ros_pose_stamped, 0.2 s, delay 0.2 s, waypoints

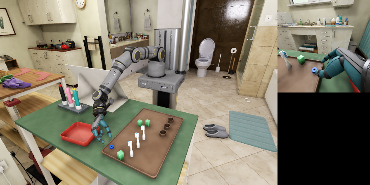R 694 31 47, 10 71 -70, 99 -14 0, 18, tips 13 18 104, 13 61 106, 5 36 62. Base. Camera 1044 420 507, -78 -46 -43, -49 87 -4
pose: {position: {x: 0.6940, y: 0.0311, z: 0.0468}, orientation: {x: -0.694, y: -0.605, z: -0.294, w: 0.256}}
gripper: {position: 0.0177}
thumb: {thumb_x: 0.0128, thumb_y: 0.0184, thumb_z: 0.1044}
index: {index_x: 0.0126, index_y: 0.0609, index_z: 0.1057}
middle: {middle_x: 0.0055, middle_y: 0.0364, middle_z: 0.0618}
base: {forward: 0.0000, left: 0.0000, turn_left: 0.000}

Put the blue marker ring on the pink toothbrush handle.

pose: {position: {x: 0.6963, y: 0.0554, z: 0.0208}, orientation: {x: -0.694, y: -0.605, z: -0.294, w: 0.256}}
gripper: {position: 0.0179}
thumb: {thumb_x: 0.0126, thumb_y: 0.0185, thumb_z: 0.1044}
index: {index_x: 0.0134, index_y: 0.0613, index_z: 0.1057}
middle: {middle_x: 0.0054, middle_y: 0.0366, middle_z: 0.0618}
base: {forward: 0.0001, left: 0.0009, turn_left: 0.000}
